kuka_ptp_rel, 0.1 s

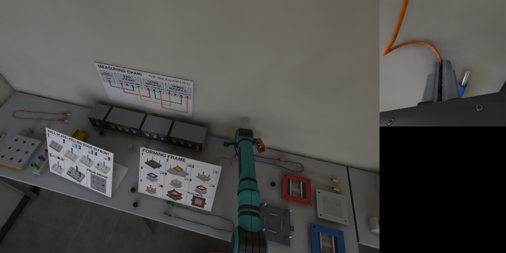R joints 11 13 93 0 74 70, 767 -132 30, 0 -1 -100, 99 16 0, 3. Base. Camera 136 198 1268, 57 -3 -82, -4 -100 1

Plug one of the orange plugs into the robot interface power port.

PTP_REL {A1 -0.84, A2 0.04, A3 0.27, A4 -0.13, A5 -0.25, A6 1.55}
GRIP(0.0)
